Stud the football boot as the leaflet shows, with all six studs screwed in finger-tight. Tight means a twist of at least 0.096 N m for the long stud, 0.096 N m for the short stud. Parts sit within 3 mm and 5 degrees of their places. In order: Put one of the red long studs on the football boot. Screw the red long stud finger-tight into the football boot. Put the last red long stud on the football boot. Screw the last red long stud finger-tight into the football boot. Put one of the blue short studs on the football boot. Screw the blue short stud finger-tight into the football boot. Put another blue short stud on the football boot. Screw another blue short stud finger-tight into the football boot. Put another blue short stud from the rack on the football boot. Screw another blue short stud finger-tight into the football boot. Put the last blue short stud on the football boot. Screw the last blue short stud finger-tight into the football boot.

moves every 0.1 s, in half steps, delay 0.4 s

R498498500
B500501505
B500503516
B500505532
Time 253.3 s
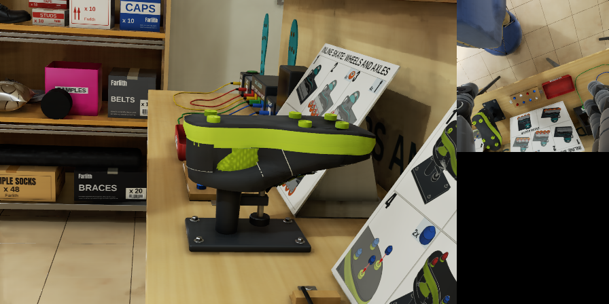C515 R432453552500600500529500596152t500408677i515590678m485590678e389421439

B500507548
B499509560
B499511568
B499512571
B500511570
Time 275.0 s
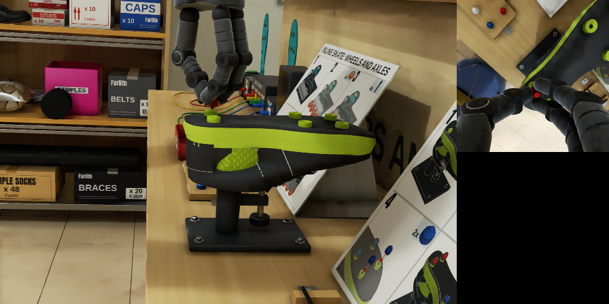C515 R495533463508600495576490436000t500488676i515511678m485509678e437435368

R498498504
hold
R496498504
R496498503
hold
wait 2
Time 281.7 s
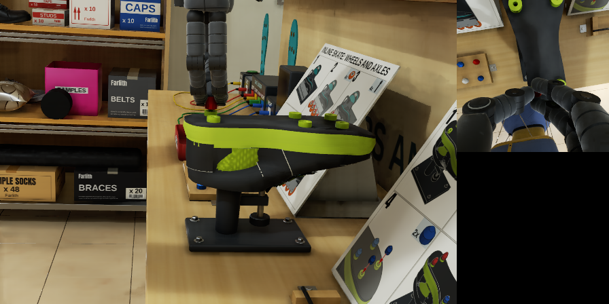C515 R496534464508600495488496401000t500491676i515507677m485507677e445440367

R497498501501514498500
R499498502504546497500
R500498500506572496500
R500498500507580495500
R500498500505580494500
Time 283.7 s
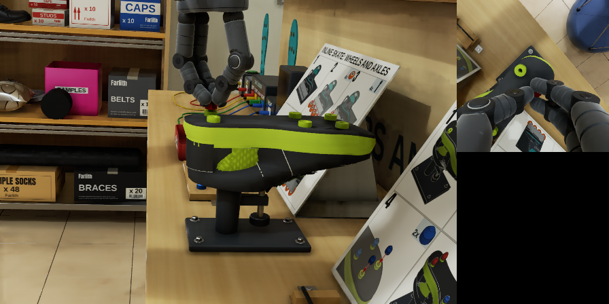C515 R496533461508600494427510568000t500490676i515505676m485507677e453447363

R494498499506580496500
R495498502507580495500
R495498502507580495500
R495498502507582495500t500504499i500498500m500497499
R495500502507580495500
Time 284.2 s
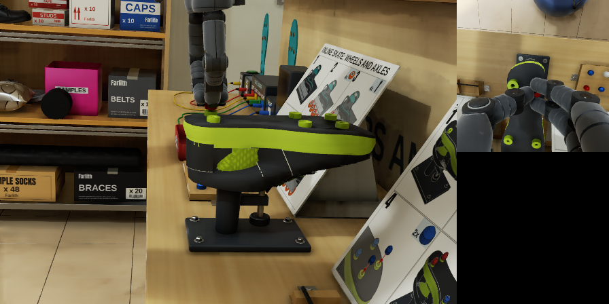C515 R495534461508600494492506600000t500491676i515506676m485507677e453447362

R496500504507580495500
R495500502506580496500t500504498
R495500502504566496500
R496500500504536497500
hold
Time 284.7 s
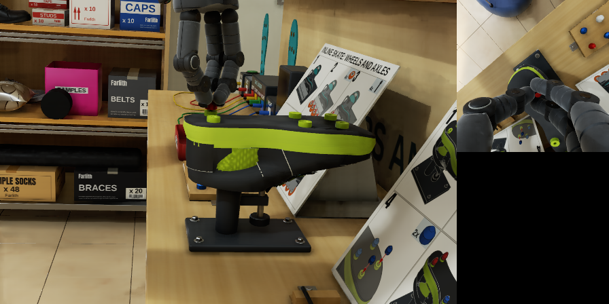C515 R494534461509599495561499579000t500491676i515506677m485507677e453448362

hold
R497498501500500500500
Rt500502500i500500499m500499500
Rt500497500i500503500m500503500
Rt500494501i500506501m500505501
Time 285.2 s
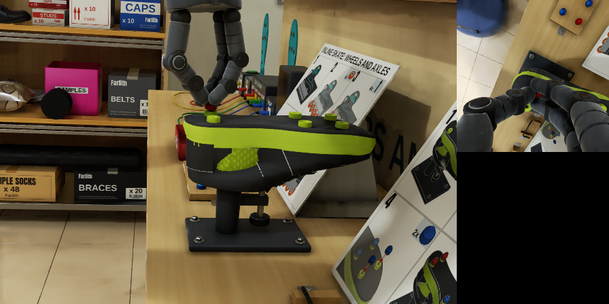C515 R493534462509600495586495550000t500492675i515506677m485507677e453448361

Rt500494501i500507501m500506501
Ri500507502
Ri500508502m500506502
Ri500508502m500506502
Ri500509502m500507502
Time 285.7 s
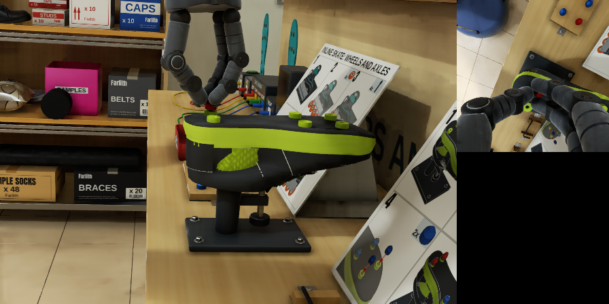C515 R493534461508600496586495550000t500488676i515507677m485508677e453448361

Ri500509503
hold
Ri500507503
R499498502
Ri500499500m500498500
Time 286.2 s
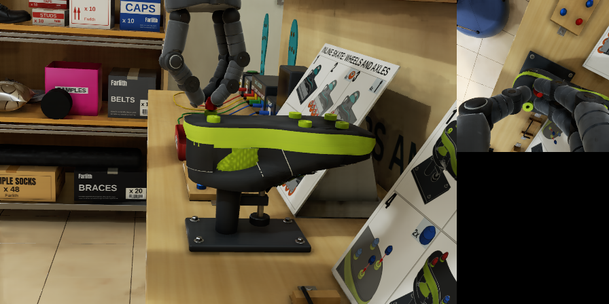C515 R493534461508600495586495550004t500486676i515511677m485513678e453448361

Ri500496498m500497499
Ri500495498
hold
R499498502500498500500m500498500
R501498503497476501500
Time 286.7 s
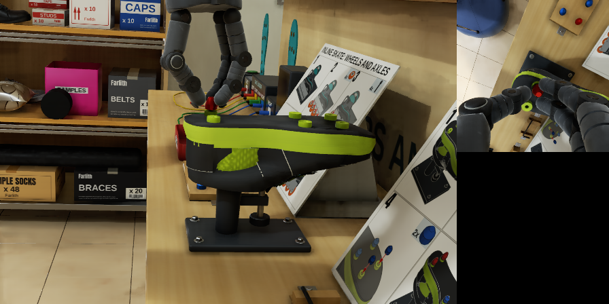C515 R493534461508600495586495550008t500486677i515517680m485515679e453448361

R500498504495452502500i500499500
R502498505495440502500
R502498505496438504500
R500498504496436504500
R500498504494436504500m500501500
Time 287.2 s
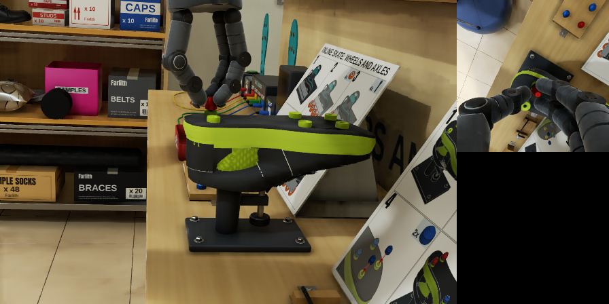C515 R494534462508600495580496560004t500486677i515513678m485512678e453448361

R500496504495438502500
R500496504495438502500
R498498504494438504500
R498498504494438504500
R500498504496438504500t500502499
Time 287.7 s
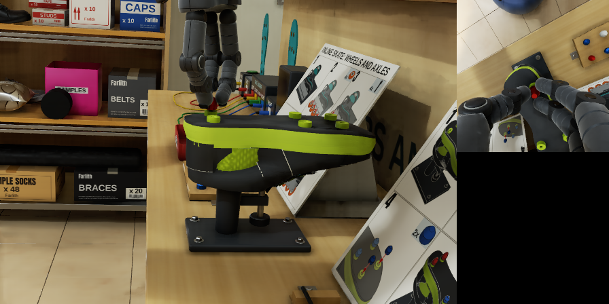C515 R494534462508600495534502594004t500485677i515513678m485512678e453448362

R499498502496436504500
R499498502495436502500t500503499
R498498504495438502500t500503499
R498496504494438504500t500503499
R498496504494438504500t500504499
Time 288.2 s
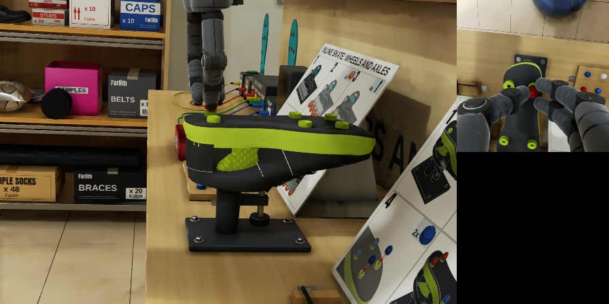C515 R494534462507600495478506597006t500484677i515513678m485513678e453447363

R498498504496436503500
R498498504496436503500t500504499
R498498504494438504500
R496498503494438504500t500504499
R496498503494436504500t500504499
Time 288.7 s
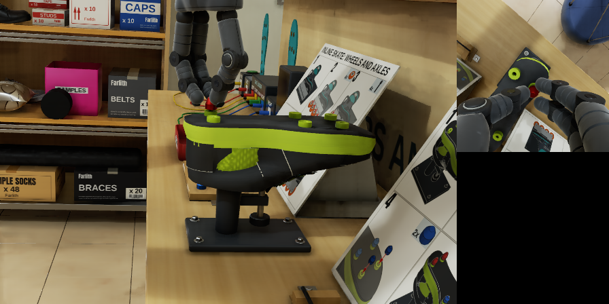C515 R495533462507600494428509569006t500485677i515513678m485513678e453446364

R496498503495436502500
R497498505496438503500t500505498
R497498501500508500500
R497498501
Rt500505498
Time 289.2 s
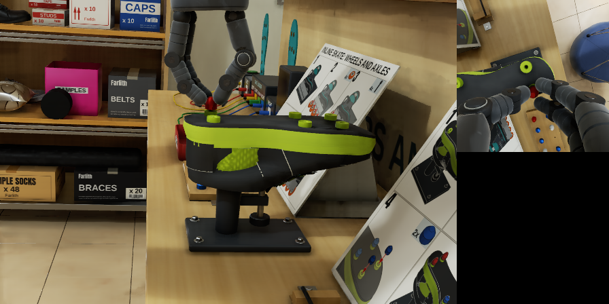C515 R495533461508600494402508517005t500485677i515513678m485513678e452446364

hold
hold
R495498502501518498500e479486501
R495498502504534497500e460470505
R495496502504540497500e452464507
R496498500504540497500e454466508
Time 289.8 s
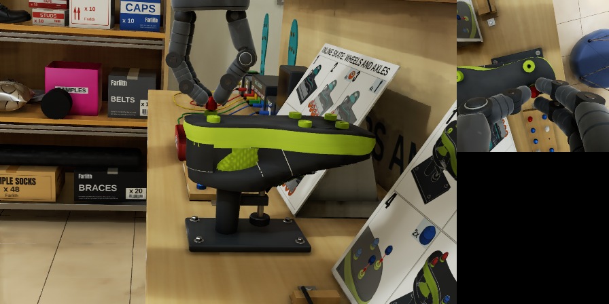C515 R495533461508600494401509515004t500486677i515513678m485513678e452446364

R496498500504540497500e466476505
R496498503504538497500
R496498503503526499500
hold
hold
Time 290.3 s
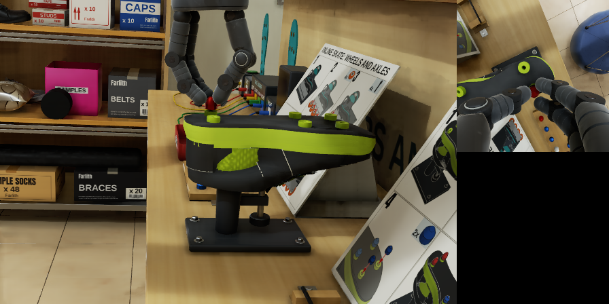C515 R495533461508600494408510539004t500486677i515513678m485513678e443439366

R496498503t500503499
Rt500501499i500496500m500496500
Rt500499500i500495500m500495500
Ri500495500m500495500
Rt500501499i500500499m500499499
R499498502t500505498i500499498m500498498
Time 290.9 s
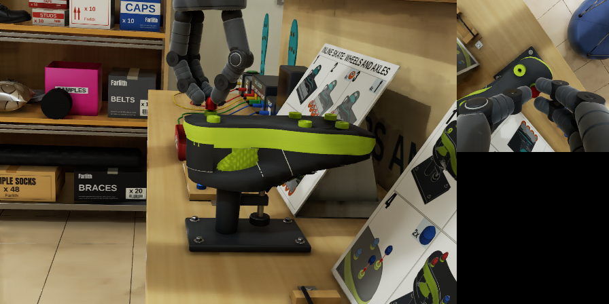C515 R495533461507600494417509555003t500487676i515513678m485513678e442438366

Rt500504499i500501499
Rm500499499
Rt500502500
hold
hold
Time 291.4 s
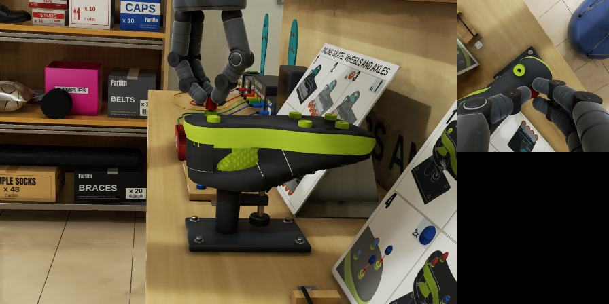C515 R495533461507600494417509555000t500487676i515508677m485510678e442438366

hold
hold
hold
hold
Rt500502499
hold
R497498501m500498499
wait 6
R497498501501516498500
R496498503504546497500
R495498502506568496500
R496498500506574496500
R496498500506574496500
R496498503504574496500t500503499i500499500m500497499
R496498503504574496500t500503499
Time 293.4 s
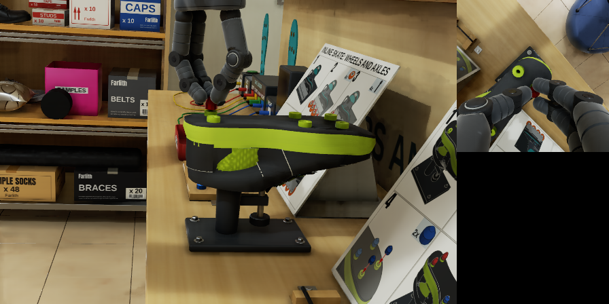C515 R495533462507600494426509567000t500487676i515509677m485511678e443439366

R496500503506574496500t500503499m500496499
R495500502506576496500
R495498502504558497500
R496498503503528499500t500503499i500499500
hold
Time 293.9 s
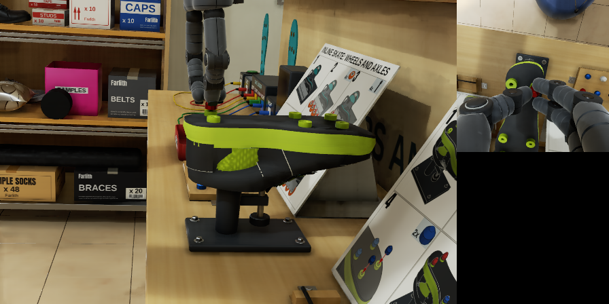C515 R495533462508600495485506599000t500488676i515508677m485510677e447442364

R497500501500500500500t500502499
Rt500501500i500501500m500497499
Rm500498499e515514496
Rt500500501i500501500m500500501
Rt500499500i500501500m500501500
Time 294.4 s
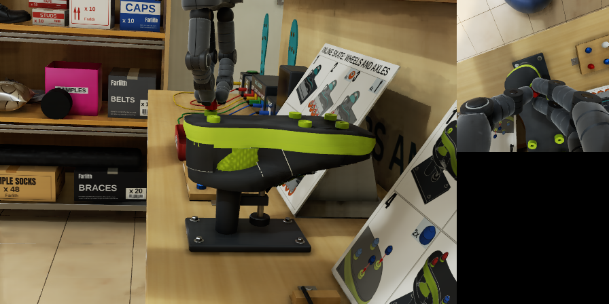C515 R494533462508600496526502597000t500489676i515507677m485511678e450445363

hold
hold
hold
Rm500501500
hold
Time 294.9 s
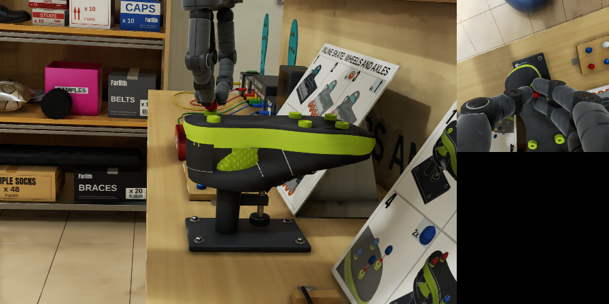C515 R494533462508600495526503597000t500488676i515508677m485511678e451446362

hold
hold
Rm500501500
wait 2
Re496500496
R499498502501500503500t500500499e489496495
R500498500502500505500m500499500e487494494
R502498501504500506500e488496492
R500498500505500507500e489498490
R500498500505500507500e489498490
Rt500500501e488494492
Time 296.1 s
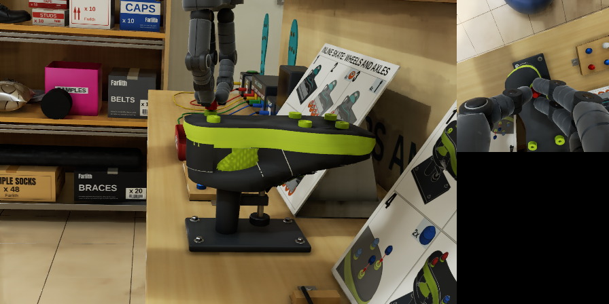C515 R494533462506600496526503597000t500488675i515509677m485513678e450445363

R499498502503500504500e488494496
hold
hold
hold
Rt500498499i500502500m500502500e492496498
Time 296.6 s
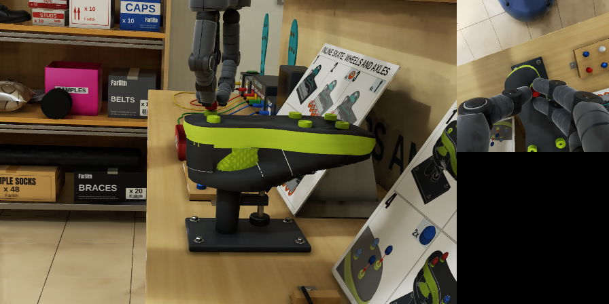C515 R495533461501600499526501597000t500488675i515509677m485512678e447443362

R497500501e487490500
R497500501e484488501
R500502500t500499501i500503501m500502500e486490502
Rt500499501i500503501m500501500
Ri500503501
Ri500503501
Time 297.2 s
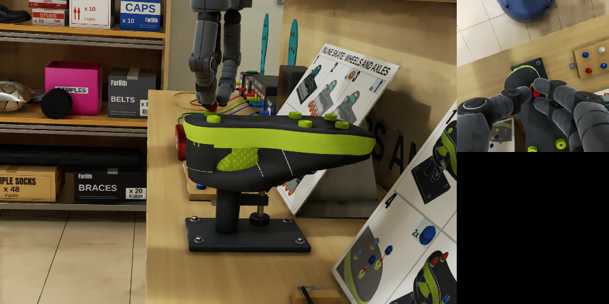C515 R495533461500600500526500597003t500486675i515510677m485513678e444441362

Ri500503501
Rt500503501i500498501m500496500
Ri500496500m500495500
Rt500504500i500495500
Ri500500499m500495500
Ri500497499m500499499
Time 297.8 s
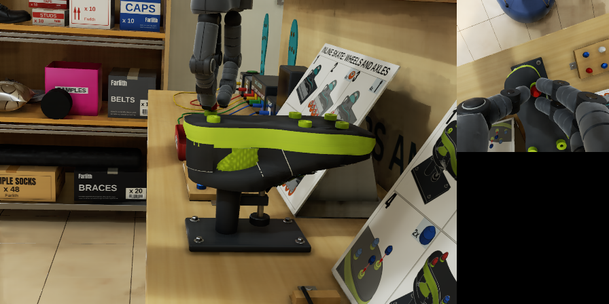C515 R495534461500600500526500597007t500485676i515514678m485514678e442440363

Rt500505498i500495498m500497499
Rt500504498i500496499m500499499
Rt500505498i500496498m500498499
hold
Ri500496499
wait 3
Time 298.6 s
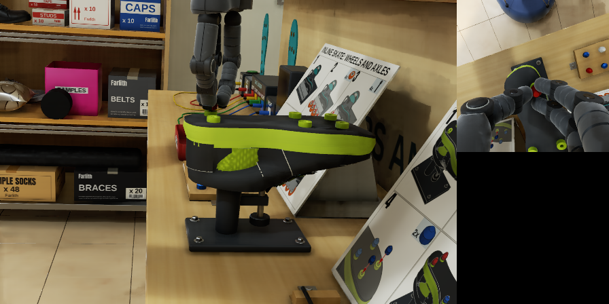C515 R495534461500600500526500597000t500488676i515511678m485509677e442440363

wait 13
R498498504500506500500
R496498503500520500500
R497498501500528500500
R497498501498532499500t500505498
R498498504499532497500i500496498m500498499
R498498504501532498500t500505498
R499498502500532500500
R499498502500532500500
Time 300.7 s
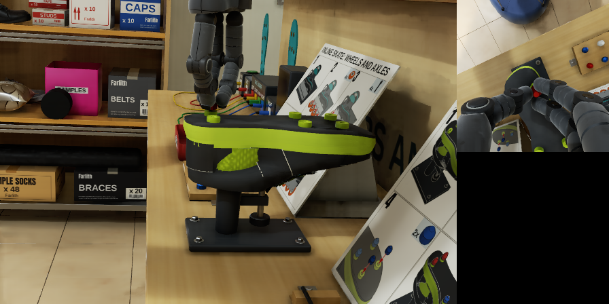C515 R495534461499600500537500593000t500489676i515510678m485509677e443441362

R497498501500532500500
R497498501500532500500
R497498501500532500500
R497498501500532500500
R499498502500532500500
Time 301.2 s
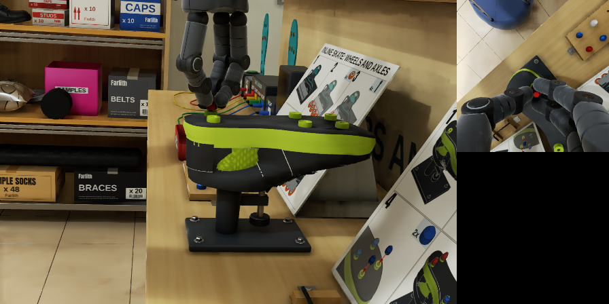C515 R495534461500600500562500578000t500489676i515509678m485508677e445442362

R499498502500532500500
R496498503498532499500
R496498503498526499500
hold
hold
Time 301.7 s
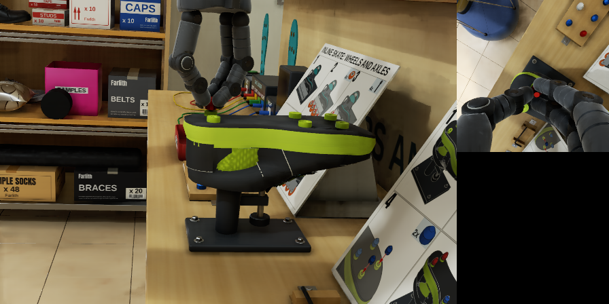C515 R494534462500600500582500558000t500490676i515510678m485508677e447444361

hold
Rt500504498i500497499
Rt500500499i500500499m500502500
Rt500497500i500503500m500505501
Rt500496501i500504501
Rt500496501m500506502
Ri500504501m500505502
Rm500504501
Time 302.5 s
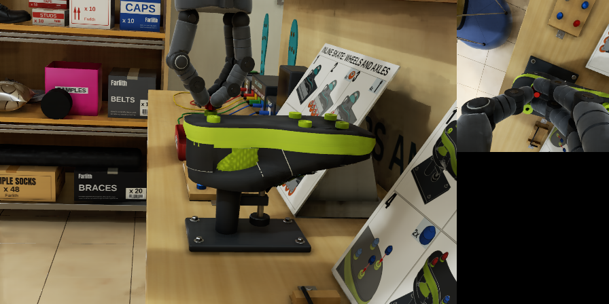C515 R494534462500600500590500543000t500489676i515510678m485508677e448445361

Rm500501500
Rm500499500
hold
Rm500499500
hold
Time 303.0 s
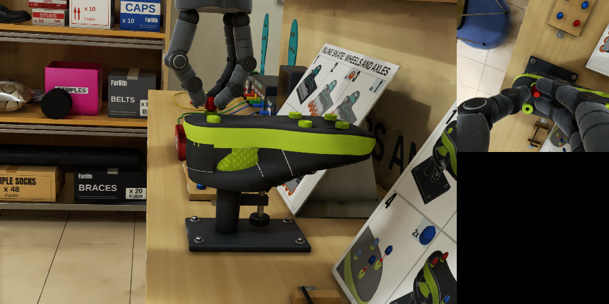C515 R494534462500600500590500543007t500485677i515514678m485515678e448445361

Ri500499500
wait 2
R498498504500486500500
R500498504500462500500
R500498504500444500500
R500496504500438500500
R500496504500436500500
R500498504500436500500
R500498504500436500500
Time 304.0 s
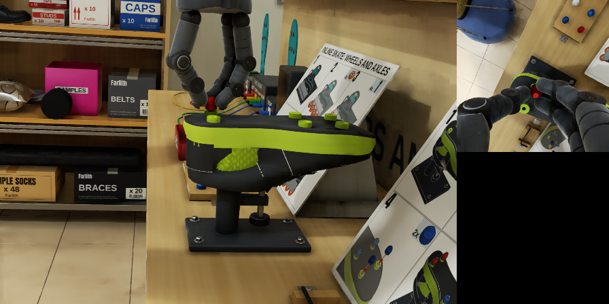C515 R495534462500600500581500558006t500485677i515514678m485514678e448445361

R498498504500436500500t500501500
R498498504500438500500
R501498503500438500500
R501498503500436500500t500503499
R497498501498436499500
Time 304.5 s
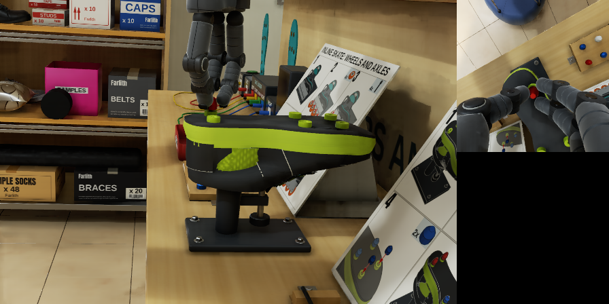C515 R495534462500600500535500593008t500484677i515514678m485514678e448444362

R496498503498438499500
R498498504500438500500t500504499
R500498504500438500500
R499498502500436500500t500504498
R496498503500436500500t500504498
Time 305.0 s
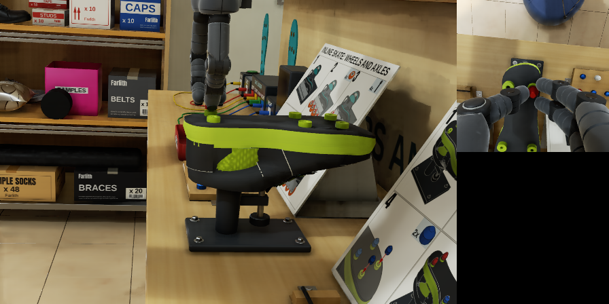C515 R495534462500600499478501598008t500484677i515514678m485514678e446443363

R496498503500436500500t500504498
R498498504500524500500
Rt500504499
hold
R496496503t500505499
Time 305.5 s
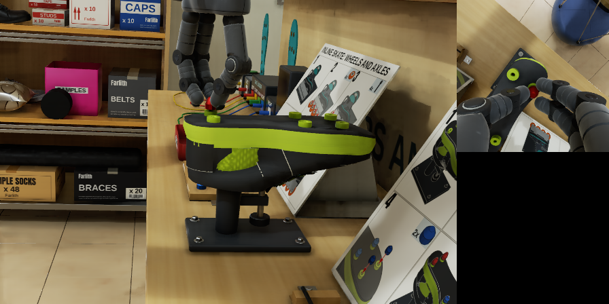C515 R495534462500600499428500570007t500484677i515514678m485514678e445442363

hold
R496498503500510500500t500504498e482486504
R496498503500526500500e469476509
R494498504500536500500
R496498504500540500500e499500497
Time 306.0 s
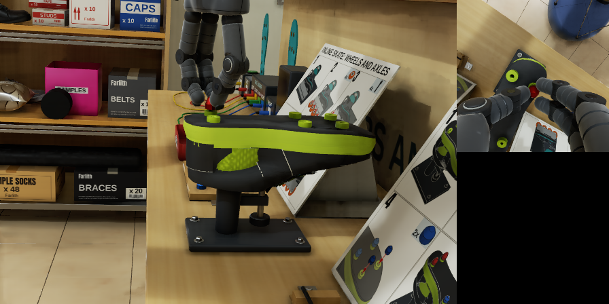C515 R495534462500600499440500580006t500485677i515514678m485514678e447443362

R498500504500542500500
R496498503500542500500
R496498503500532500500
R496498503500518500500
hold
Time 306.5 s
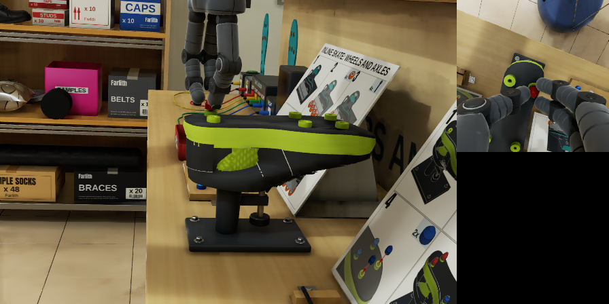C515 R495534462500600499462501593006t500485676i515514678m485514678e443440364

Rt500504499
hold
Rt500500501i500495500m500494500
Rt500499500
Ri500495500m500494500
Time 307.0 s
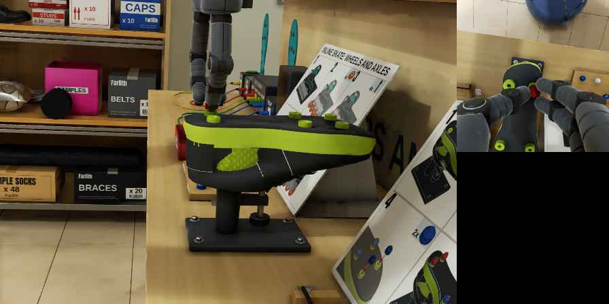C515 R495534462500600499480501598006t500485676i515514678m485514678e444441363

R497500501t500502499i500499499m500499499
Rt500506498i500498498m500498498
Rt500507498m500498498
R499498502t500504499i500500499m500499499
Rm500499499
Rt500504498m500498499
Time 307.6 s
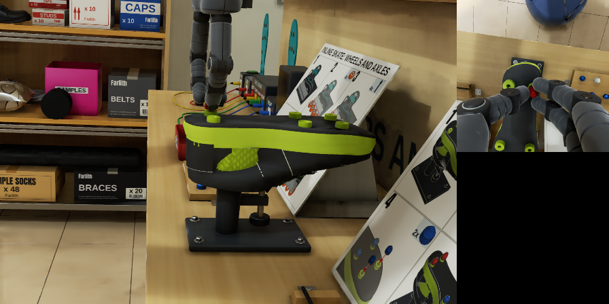C515 R495534462500600499480501598002t500484676i515509678m485509678e444441363

Ri500499500
Rt500505498m500497499
R497498501
hold
hold
Rt500503499i500501501m500499500
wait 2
Ri500499500
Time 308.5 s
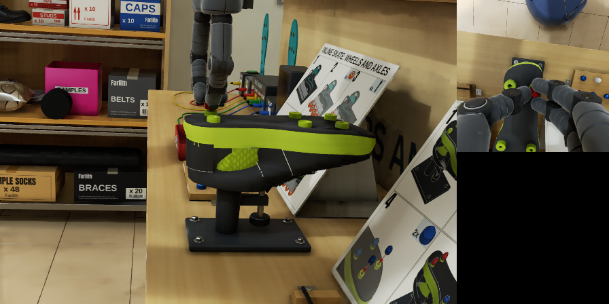C515 R495534461500600499480501598000t500487676i515507677m485508677e444441363

Rt500504498m500498499
Rt500505498i500498499
hold
R499496502m500497499
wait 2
R496498503
hold
R496498503501518498500
R495498502500548500500
R495498502500572500500
R495498502500580500500
R495498502500582500500
R494498504500582500500
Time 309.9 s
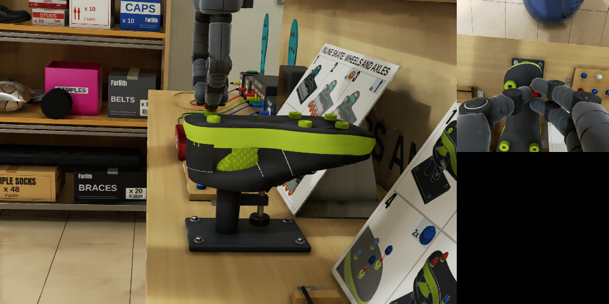C515 R495534461500600500490500599000t500488676i515507676m485506677e444441363

R494498504500582500500
R496498504500580500500
R496498504500580500500
R496498504500564500500
R496498503500532500500
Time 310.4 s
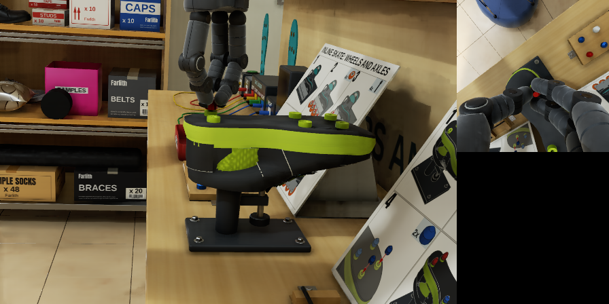C515 R495534461500600500558500581000t500488675i515507676m485507677e449446361

hold
hold
R497498501500500500500t500502500m500499500
Rt500500501i500502501m500501500
Rt500497501i500505502m500504501
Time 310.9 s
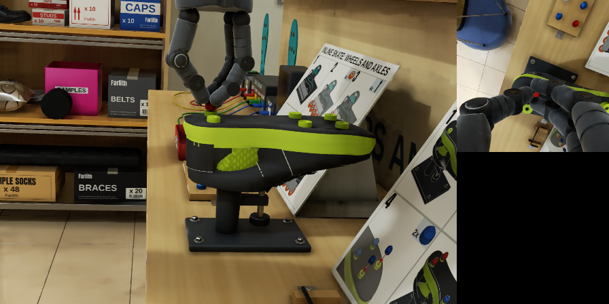C515 R494534462500600500591500542000t500489675i515506676m485507677e453449360

Rt500496501i500507502m500507501
Rt500496501i500507502
Ri500507501m500506501
hold
Ri500501500m500501500
Ri500499500m500499500
hold
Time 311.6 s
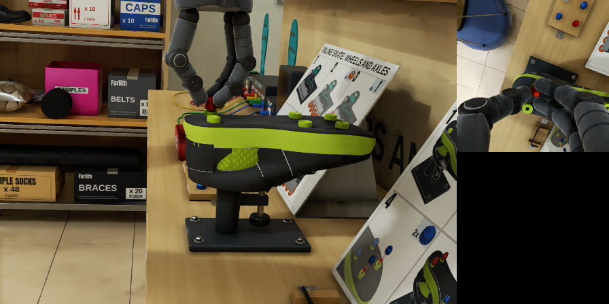C515 R494534462500600500591500542004t500486676i515512678m485513678e453449360

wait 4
R498498504500490500500
R500498504500472500500
R500498504500458500500
R500496504500454500500
R500496504500454500500
